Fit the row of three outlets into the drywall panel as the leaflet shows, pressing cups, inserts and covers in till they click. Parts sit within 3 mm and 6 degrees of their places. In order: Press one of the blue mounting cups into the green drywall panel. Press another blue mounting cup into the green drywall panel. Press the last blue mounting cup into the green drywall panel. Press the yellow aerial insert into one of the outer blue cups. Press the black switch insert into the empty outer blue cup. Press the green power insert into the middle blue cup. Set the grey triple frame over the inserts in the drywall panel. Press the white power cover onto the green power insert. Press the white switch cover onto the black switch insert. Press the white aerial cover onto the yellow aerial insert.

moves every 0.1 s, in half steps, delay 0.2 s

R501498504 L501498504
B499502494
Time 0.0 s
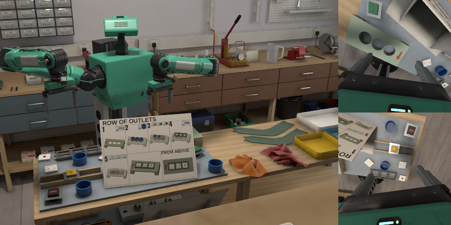C522 R388642606500600499423499437110e316604665 L487664671501600501422501437110e552631734

L499498502 B497508480
B495515463
B494520449
B493523442
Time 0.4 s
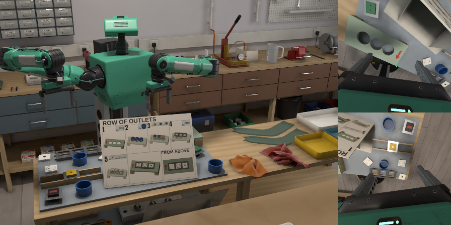C522 R380642611500600500419500441110e312604675 L483664669501600501419501442110e551631729

B493523442
B494520450
L502500501 B495514464
B498507482
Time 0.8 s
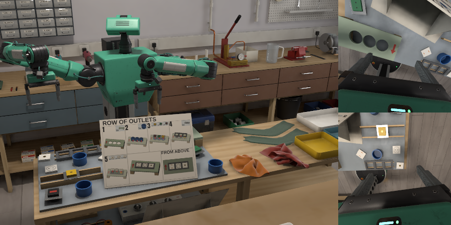C522 R359642629500600499410500456110e302604702 L470664670501600501410501456110e547630716

hold
hold
hold
R500494506
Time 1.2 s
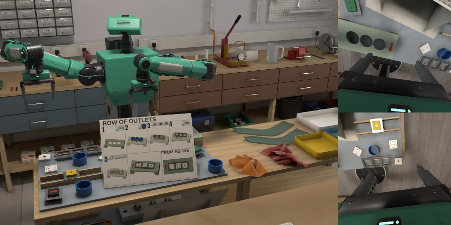C522 R355642632500600500409500459110e301604707 L468664669501600501409501459110e546631714

hold
hold
hold
L519504508500500500460e514490510
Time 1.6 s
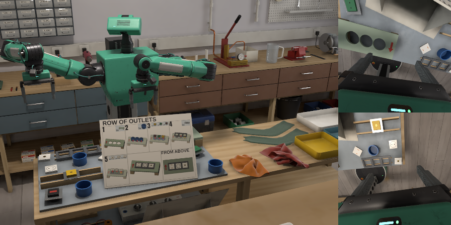C522 R355642633500600499409500458110e301604707 L468664670501600501409501459110e546630714

L539510516498500499460e538480528
L566518524498498499460e557492540
L589526531498496499460
L605532534498496499460
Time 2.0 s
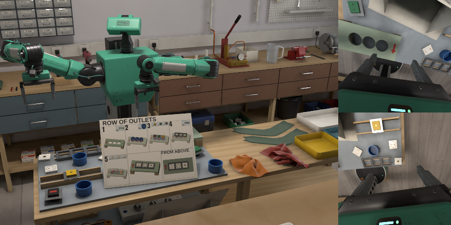C522 R355642632500600500409500458110e301603707 L475666672501600500409501458070e554628720

L609532533496496499471
L610532535496494499500
L610534537496494499500
L612534536497494497500
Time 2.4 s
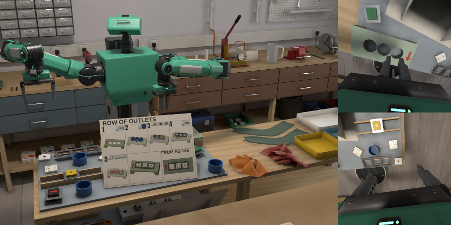C522 R355642632500600500409500458110e301604707 L499674679502600497411500455020e572634735

L613534534497494497500e560520591
L614536532497494497500
L614536524497494497500
L611538504497494497500
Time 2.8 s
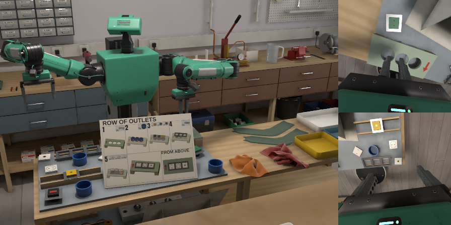C522 R355642632500600500409500458110e301604707 L523682686503600495413500451020e586640755

L604542479497494497500
L588540445496494499500
L567538416496494499500
L542532396497494497500
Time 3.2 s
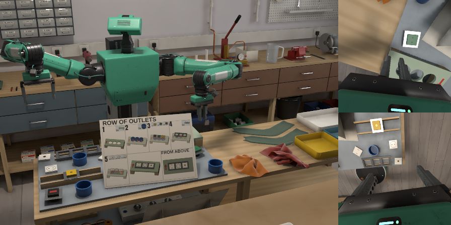C522 R355642633500600499409500458110e301604707 L545691681504600493415500447020e590645765

L524526386495496496500e464502418
L512522383495496496500e454502411
L506522383495496496500
L504528384495496496500
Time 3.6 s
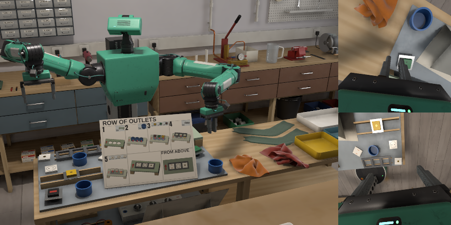C522 R355642632500600499409499458110e301604707 L552697657506599491417500444020e583647750

L505532387496496499500
L503538407
L502540430
L500536458
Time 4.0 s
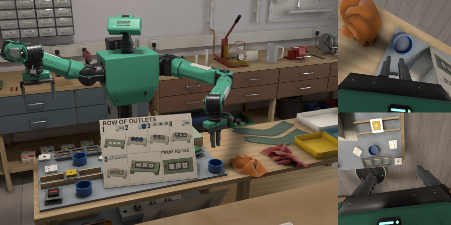C522 R355642632500600499409499458110e301604707 L554705634507599490418500442020e569650731

L498528480496500499500
L497514495
L498502499
hold
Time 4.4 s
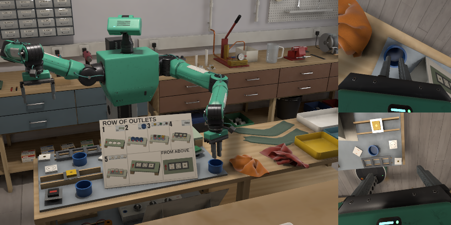C522 R355642632500600499409500458110e301604707 L554711628508599489418500442020e565653727

hold
hold
hold
L499496504
hold
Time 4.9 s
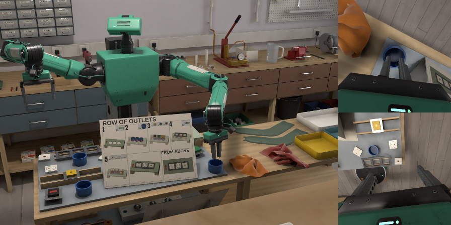C522 R355642632500600500409500458110e301604707 L554711628508599489418500442020e565653727

L501496504
hold
hold
L499516502
L498536501
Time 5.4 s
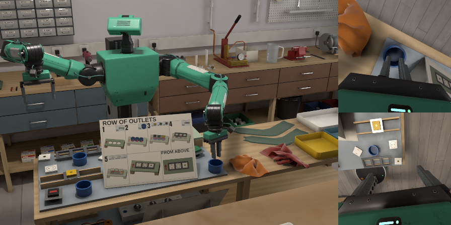C522 R355642632500600500409500458110e301604707 L554711628508599489418500442020e565653727

L499548502
L499546502
L501536502
L501524502
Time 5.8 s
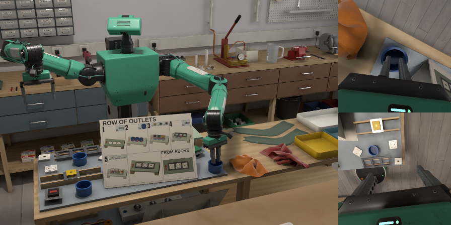C522 R355642632500600500409500458110e301604707 L553720628508599489418500442020e564658726

L501512504
hold
L501498502
hold
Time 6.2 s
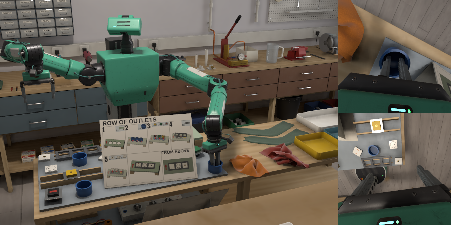C522 R355642632500600499409500458110e301604707 L553724628508599489418500442020e563659726

L501498502500500500520
hold
hold
hold
L499494502
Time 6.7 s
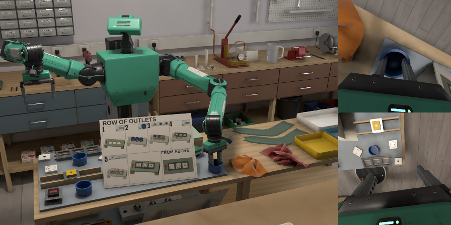C522 R355642632500600500409500458110e301604707 L554724628508599489418500442037e563659726

L501478504
L502458509
L502440534
L502432563
L505444593
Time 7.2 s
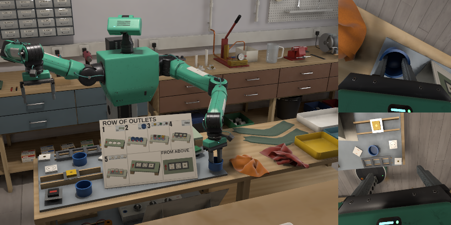C522 R355642632500600500409500458110e301604707 L554718629508599489418500442037e567656729

L501464613
L489474620
L471478619
L449480612
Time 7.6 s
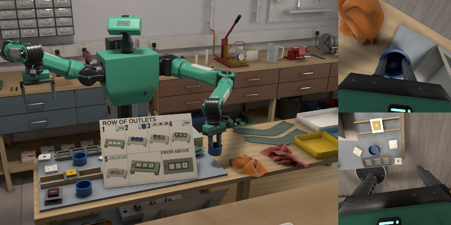C522 R355642633500600500409500458110e301604707 L554708649508599488418500442037e581652747

L435480606
L422482598
L414482591
L411486586
